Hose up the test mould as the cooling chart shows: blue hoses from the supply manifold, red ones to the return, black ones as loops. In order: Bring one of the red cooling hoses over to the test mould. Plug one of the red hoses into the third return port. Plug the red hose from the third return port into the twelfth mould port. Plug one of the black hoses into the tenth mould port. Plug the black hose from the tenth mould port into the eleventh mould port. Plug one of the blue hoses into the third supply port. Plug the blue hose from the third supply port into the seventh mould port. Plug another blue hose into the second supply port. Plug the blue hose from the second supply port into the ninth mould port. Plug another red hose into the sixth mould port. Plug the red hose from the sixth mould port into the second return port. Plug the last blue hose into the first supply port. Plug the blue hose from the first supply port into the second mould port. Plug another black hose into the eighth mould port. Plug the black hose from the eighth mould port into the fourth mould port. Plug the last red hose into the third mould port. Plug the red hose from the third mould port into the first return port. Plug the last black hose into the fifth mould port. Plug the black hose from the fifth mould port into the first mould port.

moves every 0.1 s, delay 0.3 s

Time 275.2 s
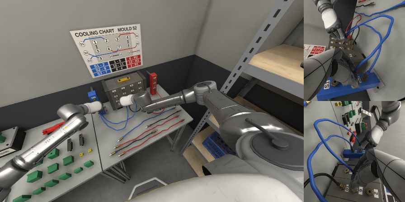C547 R443645377472566570405492470000t518540622i519562624m507548569r488546561e563587341 L397648361467576556416503445000t518459621i523439623m507452568r489454560e363608241

L497498506t502477491
L497499506t502477490i504521487
L497498505t502477490
Lt502477490
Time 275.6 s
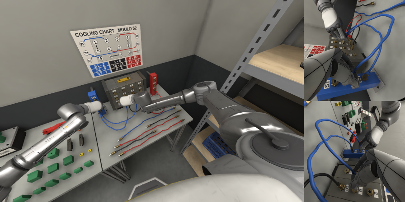C547 R443645377472566570405492470000t518540622i519562624m507548569r488546561e563587341 L397648362467576556416503445000t518460621i519439623m507452568r489454560e363608242

Lt502477490
L498498504t503477490
Lt503477490
Lt503477490
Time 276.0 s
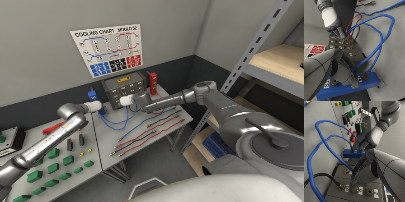C547 R443645377472566570405492470000t518540622i519562624m507548569r488546561e563587341 L397648363467576556416503445000t518460621i520439623m507452568r489454560e363608242

Lt503477490
Lt503477490
Lt503477490
L499498502t503477490
L500498501t503477490
Lt503477490
L501498499t503477490
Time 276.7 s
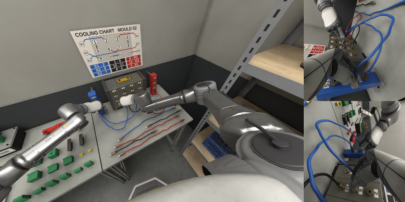C547 R443645377472566570405492470000t518540622i519562624m507548569r488546561e563587341 L397648363467576556416503445000t518460621i520439623m507452568r489454560e363608242

Lt503477490
L502498498t503477490
L502497497t503477490
L502497497t503477490
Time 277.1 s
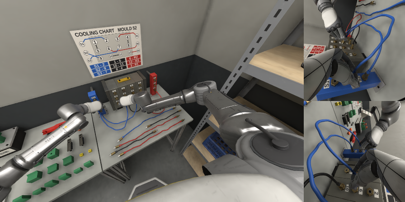C547 R443645377472566569405492470000t518540622i519562624m507548569r488546561e564587340 L397648362467576556416503445000t518460621i520439623m507452568r489454560e364608241

L502498497t503477490
Lt503477490
Lt502477489
Lt502477489i504522486
Lt502477489
